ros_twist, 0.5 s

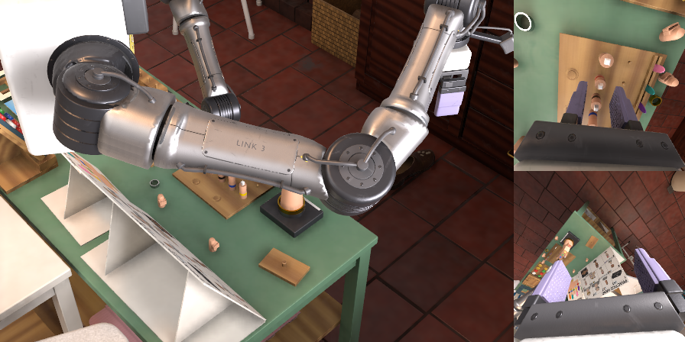R 590 -122 560, 0 0 -100, 0 -100 0, 94. L 227 303 74, -15 21 -97, 82 57 0, 36. Camera 157 -1083 1350, 9 71 -69, 99 -14 -2

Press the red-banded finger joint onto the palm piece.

right_twist: {linear: {x: 0.000, y: 0.000, z: 0.000}, angular: {x: 0.00, y: 0.00, z: 0.00}}
right_gripper: {position: 0.094}
left_twist: {linear: {x: 0.005, y: -0.002, z: -0.064}, angular: {x: 0.02, y: 0.00, z: -0.02}}
left_gripper: {position: 0.036}
